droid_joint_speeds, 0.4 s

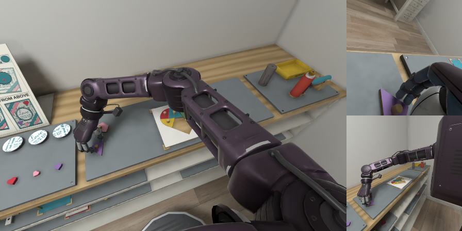R joints 80 4 -98 63 122 -66 -77, 460 122 35, 0 0 -100, -58 81 0, 25, tips 12 21 104, 20 58 105, 5 58 105, -8 34 55, -18 33 50. Torso joints 636. Base. Head -22 52. Camera 121 -29 530, 57 -23 -79, -37 -93 0

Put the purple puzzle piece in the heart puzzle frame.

[-0.01, 0.00, 0.00, 0.01, -0.01, 0.01, 0.00, 0.76, 0.000, 0.013, 0.000, 0.000, -0.014, 0.000, 0.000, -0.010, 0.000, 0.000, 0.000, 0.000, 0.000, 0.000, 0.000, 0.000, 0.000, 0.000, 0.000, 0.00, 0.00]
